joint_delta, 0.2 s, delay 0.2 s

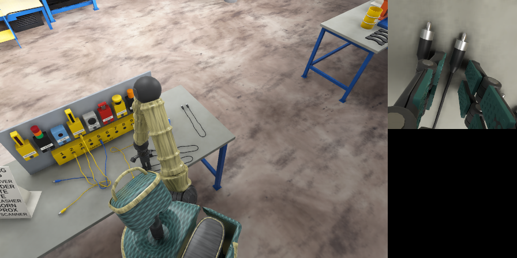R joints 154 20 -24 138 -31 -11 -44, 435 -434 26, 0 0 -100, 69 -72 0, 30. Torso joints 555. Base. Camera -204 239 1433, 27 -59 -76, -90 -43 1

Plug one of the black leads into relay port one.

R486500500500499515502500 B500500500
